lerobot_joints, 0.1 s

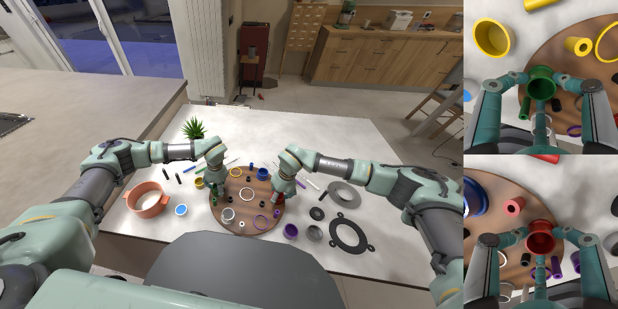R joints 71 30 -93 99 -138 96 12, 472 -127 51, 0 0 -100, -87 -50 0, 44, tips 0 -31 146, 26 15 146, -26 15 145. L joints 68 31 -88 100 -142 101 8, 472 134 51, 0 0 -100, 86 -50 0, 44, tips 0 30 146, 26 -15 145, -27 -16 146. Torso joints 432. Base. Camera 106 13 667, 68 11 -73, 16 -99 0
{"right_j1.pos": 70.8, "right_j2.pos": 30.3, "right_j3.pos": -93.2, "right_j4.pos": 99.4, "right_j5.pos": -138.4, "right_j6.pos": 96.3, "right_j7.pos": 12.2, "right_grip.pos": 31, "right_thumb_x.pos": 0.0, "right_thumb_y.pos": -30.9, "right_thumb_z.pos": 145.6, "right_index_x.pos": 25.8, "right_index_y.pos": 14.7, "right_index_z.pos": 145.6, "right_middle_x.pos": -25.9, "right_middle_y.pos": 14.6, "right_middle_z.pos": 145.5, "left_j1.pos": 67.6, "left_j2.pos": 31.2, "left_j3.pos": -88.4, "left_j4.pos": 99.7, "left_j5.pos": -142.1, "left_j6.pos": 100.5, "left_j7.pos": 8.3, "left_grip.pos": 31, "left_thumb_x.pos": 0.0, "left_thumb_y.pos": 30.2, "left_thumb_z.pos": 146.0, "left_index_x.pos": 25.6, "left_index_y.pos": -14.7, "left_index_z.pos": 145.5, "left_middle_x.pos": -26.5, "left_middle_y.pos": -15.6, "left_middle_z.pos": 145.8, "t1.pos": 431.7, "forward.pos": 0.0, "left.pos": 0.0, "turn_left.pos": 0.0}

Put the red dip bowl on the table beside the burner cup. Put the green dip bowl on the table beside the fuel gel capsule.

{"right_j1.pos": 71.4, "right_j2.pos": 30.4, "right_j3.pos": -93.1, "right_j4.pos": 99.9, "right_j5.pos": -138.1, "right_j6.pos": 96.8, "right_j7.pos": 12.1, "right_grip.pos": 21, "right_thumb_x.pos": 0.0, "right_thumb_y.pos": -16.9, "right_thumb_z.pos": 140.9, "right_index_x.pos": 7.0, "right_index_y.pos": 4.0, "right_index_z.pos": 137.5, "right_middle_x.pos": -7.6, "right_middle_y.pos": 4.0, "right_middle_z.pos": 137.9, "left_j1.pos": 68.2, "left_j2.pos": 31.3, "left_j3.pos": -88.3, "left_j4.pos": 100.2, "left_j5.pos": -141.8, "left_j6.pos": 101.1, "left_j7.pos": 8.3, "left_grip.pos": 21, "left_thumb_x.pos": 0.0, "left_thumb_y.pos": 15.0, "left_thumb_z.pos": 140.5, "left_index_x.pos": 7.5, "left_index_y.pos": -4.5, "left_index_z.pos": 138.1, "left_middle_x.pos": -6.5, "left_middle_y.pos": -3.2, "left_middle_z.pos": 137.4, "t1.pos": 431.7, "forward.pos": 0.1, "left.pos": 0.1, "turn_left.pos": 0.0}
